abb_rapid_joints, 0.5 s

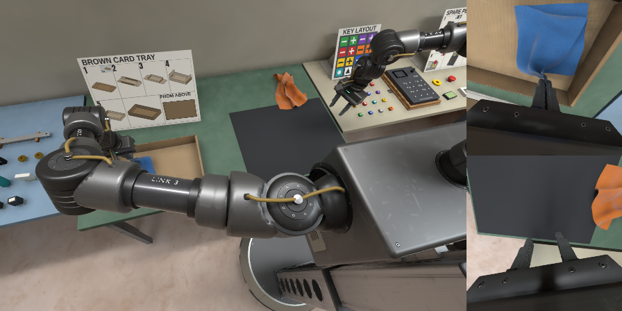R joints 100 32 -114 109 -65 3 54, 494 -212 902, 0 9 -100, 93 37 3, 45. L joints 96 74 -121 72 -57 13 -87, 462 659 856, 17 -8 -98, -2 100 -9, 2. Torso joints 738. Base. Camera -11 393 1606, 46 -15 -88, -22 -97 4
T_ROB_R: MoveAbsJ [99.6,32.1,-114.0,109.0,-64.9,2.9,53.8], vmax, fine, tool0;
T_ROB_R: g_MoveTo 45.1;
T_ROB_L: MoveAbsJ [96.4,74.3,-120.8,72.5,-56.7,13.5,-87.2], vmax, fine, tool0;
T_ROB_L: g_MoveTo 1.7;
Set_torso [737.7];
Set_base [0.0,0.0,0.0];

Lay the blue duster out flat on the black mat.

T_ROB_R: MoveAbsJ [99.6,32.1,-114.0,108.9,-64.9,3.0,53.8], vmax, fine, tool0;
T_ROB_L: MoveAbsJ [106.6,85.1,-113.4,89.6,-65.0,5.9,-83.9], vmax, fine, tool0;
T_ROB_L: g_MoveTo 2.3;
